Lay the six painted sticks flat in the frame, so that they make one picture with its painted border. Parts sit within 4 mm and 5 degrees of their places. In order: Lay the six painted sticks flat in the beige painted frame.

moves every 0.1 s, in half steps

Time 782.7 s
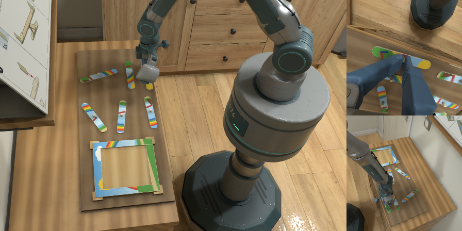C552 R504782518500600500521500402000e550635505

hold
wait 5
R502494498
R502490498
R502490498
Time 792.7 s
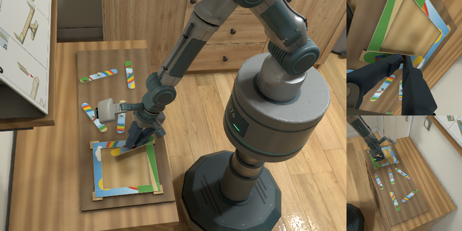C552 R493770427468594485414465463008e559629458

R497500454500520502500
R493500448500522502500
R491506430500526500500
R491510411500528500500
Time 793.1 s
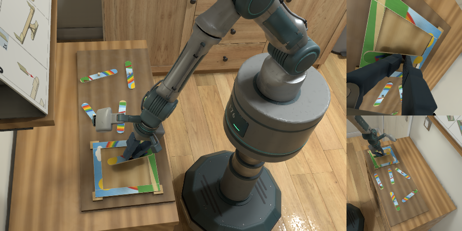C552 R491771416466594491409465477008e560632450

R493514411500520500500
R494514430500510502500
R497516460
R499516480
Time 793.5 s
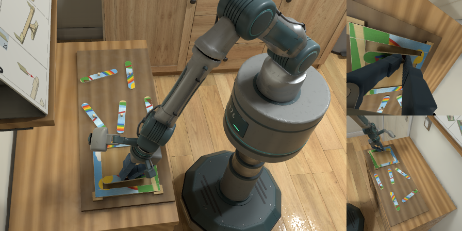C552 R490775401465594495408465485008e559639440

R500512496
R502506500
hold
hold
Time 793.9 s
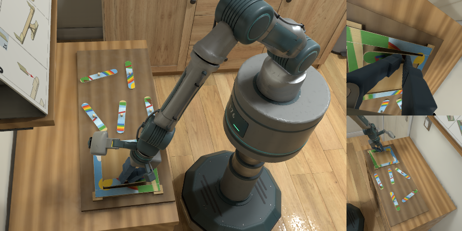C552 R490777400465594494408465485008e558640439

R502498504
hold
hold
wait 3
R500498504
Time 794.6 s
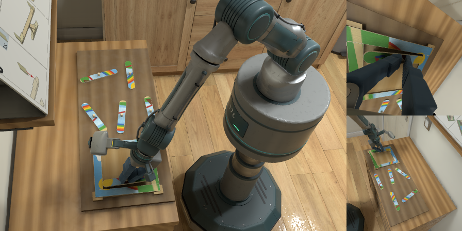C552 R490777401465594494408465485008e558640439

hold
hold
hold
R502498504500500504500
R504498502498500508500
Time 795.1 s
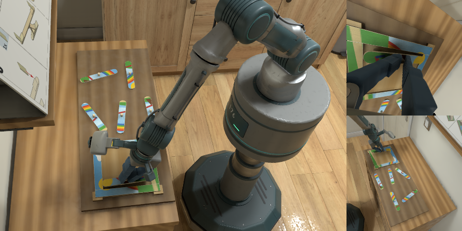C552 R489777401464593494408464485008e558640439

R504498500498500508500
R504498498498500506500
hold
hold
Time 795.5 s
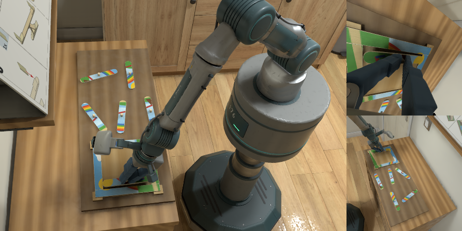C552 R490777400460592493410460485008e559640438

R500498504
hold
hold
hold
R502496502
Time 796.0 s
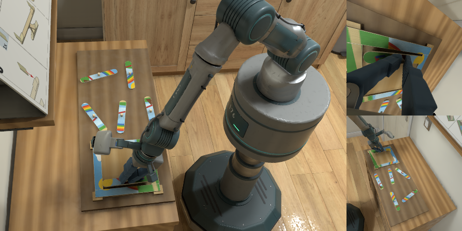C552 R490777400460592493410460485008e559640438

Re502506502
Re504508504
Re506512506
Re508512505
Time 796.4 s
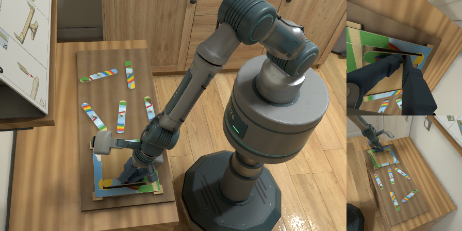C552 R490777400460592493410460485008e560641439

Re511514507
Re511516509
Re513518509
Re515518511
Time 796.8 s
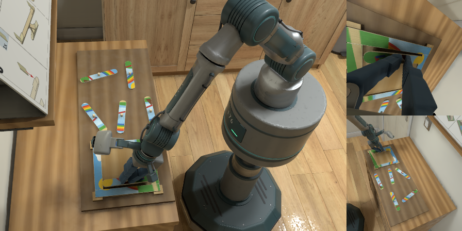C552 R490777400460592493410460485008e562643441

Re515520511
Re517522513
R502496502e517524513
Re517526513
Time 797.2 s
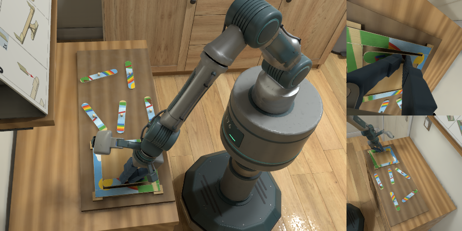C552 R490777400460592493410460485008e566647444

Re517526513
Re517528513
Re517528513
Re517528513
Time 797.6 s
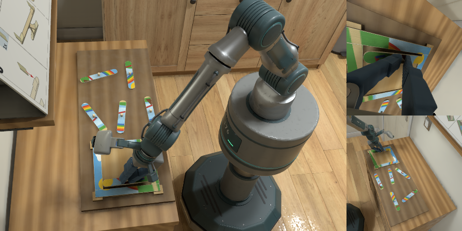C552 R490777400460592493410460485008e570652447

Re515530513
Re515530513
Re515530511
Re515530511
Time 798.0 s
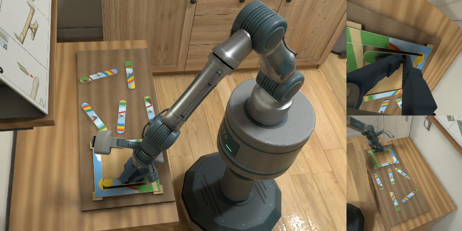C552 R490777400460592493410460485008e574657450

R500498502e515532511
Re515534511
Re515534511
Re511530509
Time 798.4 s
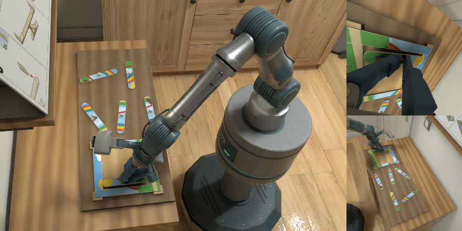C552 R490777400460592493410460485008e577663453

Re508524505
Re504518504
R502500502e502516502
Re502512500
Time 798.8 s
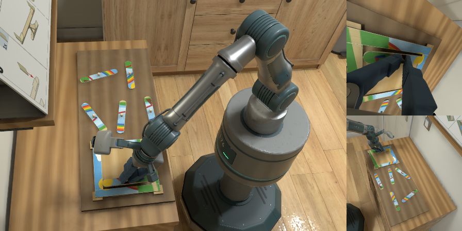C552 R490777400460592493410460485008e579667454

hold
R500498502
hold
hold
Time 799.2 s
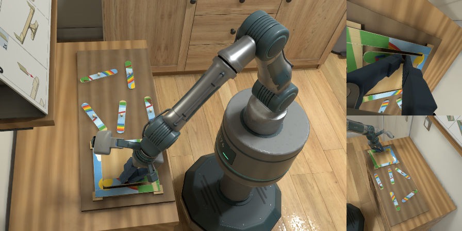C552 R490777400460592493410460485008e579667454

hold
R502498502500500504500
R504500502
R504502500500500506500
R502502498499502508500
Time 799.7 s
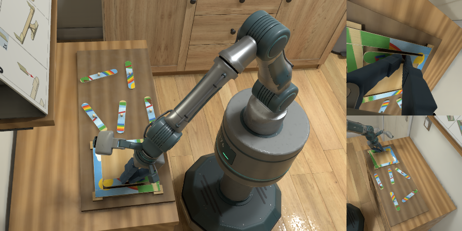C552 R490778400458591494411458485008e580667454

R504502498
R506502499498500504500
hold
hold
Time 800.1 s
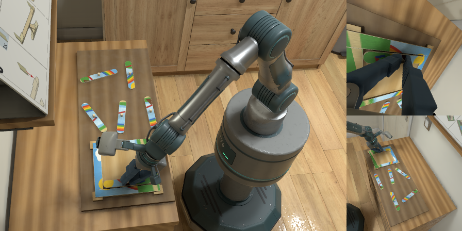C552 R491779400455589493412454486008e581667454

R500498502
hold
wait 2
R502498502500500502500
R500500502
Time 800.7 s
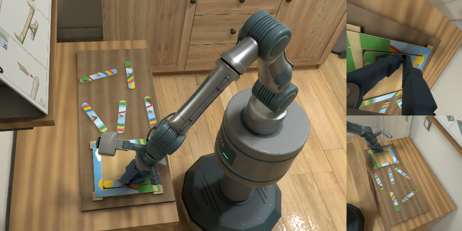C552 R490779400454589493412454486008e581667454

hold
R500502502
hold
R500502502
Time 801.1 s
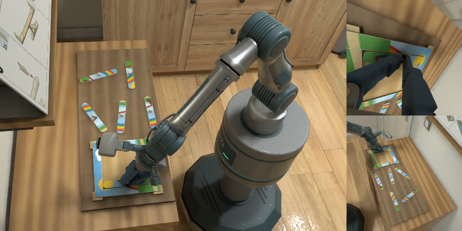C552 R490779400454589493412454486008e580667454

R502500502
hold
R502498500
hold
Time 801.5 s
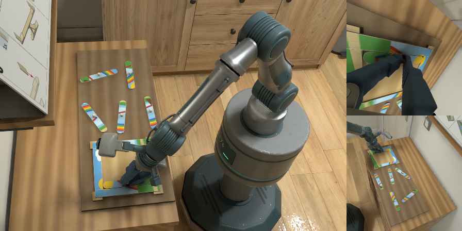C552 R490780399454589493412454486008e580667453

hold
R502498500
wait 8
R500498502500500500506
hold
R502496502
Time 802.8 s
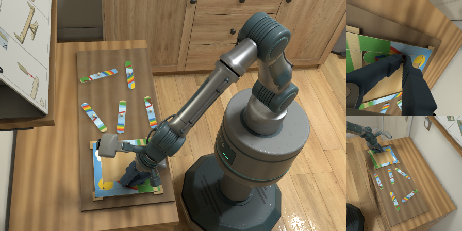C552 R490780399454589493412454486008e580668453

hold
hold
hold
hold
R500500502
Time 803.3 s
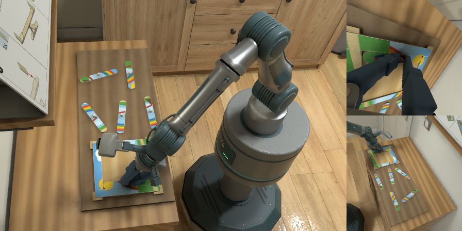C552 R490779399454589493412454486013e580667453

R500498502
hold
R500496502
R500492502
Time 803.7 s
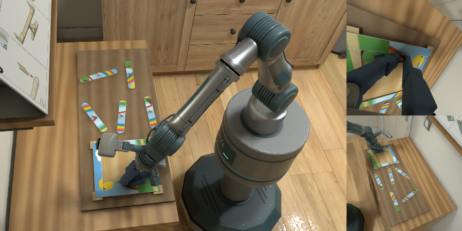C552 R490779399454589493412454486014e580667453

R500490502
R500486502
R502484502
R500482502
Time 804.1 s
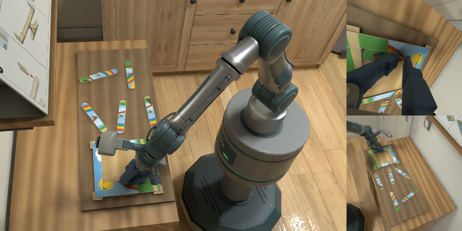C552 R490777399454589493412454486014e581667454

R500484502
R500488502
R502492502
hold
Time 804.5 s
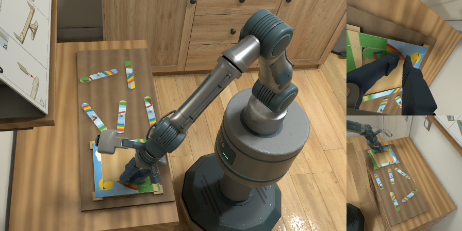C552 R490775399454589493412454486014e582666454

hold
hold
R501488506
R502480514
R500474534500498500500
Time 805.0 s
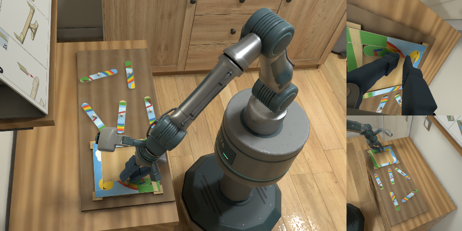C552 R490773401454589493412454486014e583666455

R498478555500492498500
R496482581500482498500
R498486597500472498500
R499490600500464498500
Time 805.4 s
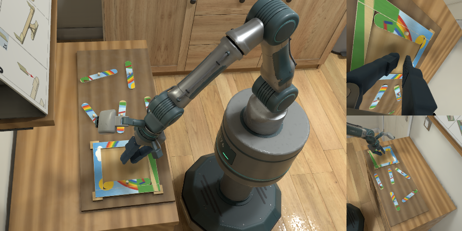C552 R489770417457589487415455473014e586662465

R501494596500462498500
R501496590502462496500
R502496585503462496500
R499496580503462497500
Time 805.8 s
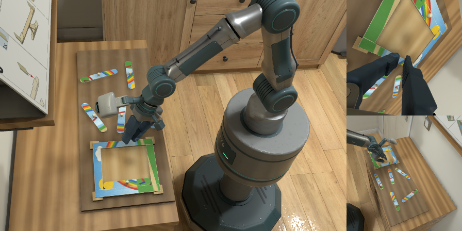C552 R489770434464590477424457452014e588659474

R501498577502462499500
R500498577503462499500
R500498574503462497500
R498498573502462496500
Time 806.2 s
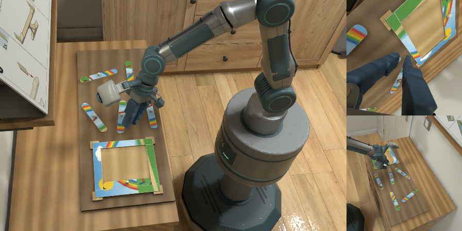C552 R489769449472591470438459433014e587659480

R498500572502462497500
R499498573503462500500
R501498574504462498500
R503498572504462498500
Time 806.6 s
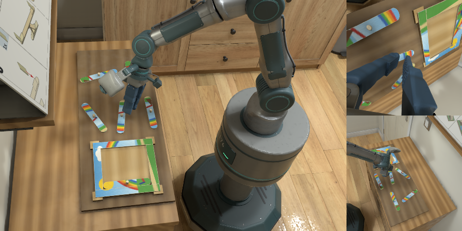C552 R489770464482592465458461418014e582661486

R503500574503462497500
R501502576503464498500
R501502579503464498500
R502502582504464500500
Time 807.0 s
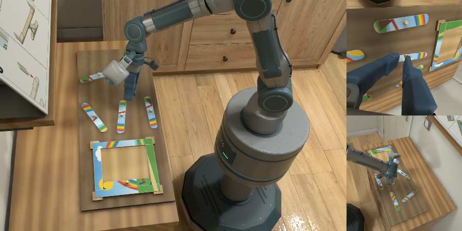C552 R488770480492593463480462410014e577663491

R503502586504462500500
R500504591504462500500
R497506594504464499500
R494510601504466499500
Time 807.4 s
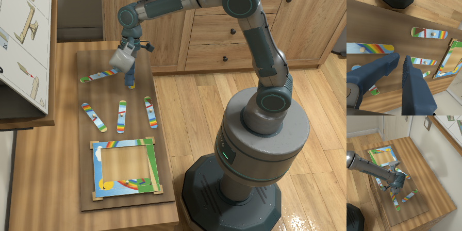C552 R488771498501593464504464407014e570667499

R496516601504468499500
R498520587504480499500
R499520568502492500500
R500520540
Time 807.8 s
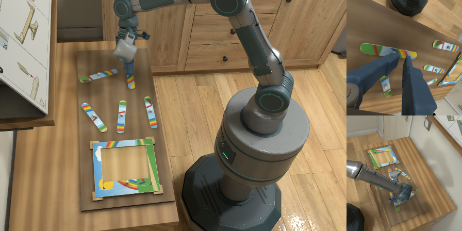C552 R487776515506594465515465408014e564673507

R503520522
R504516506502500500500
R504508502
hold
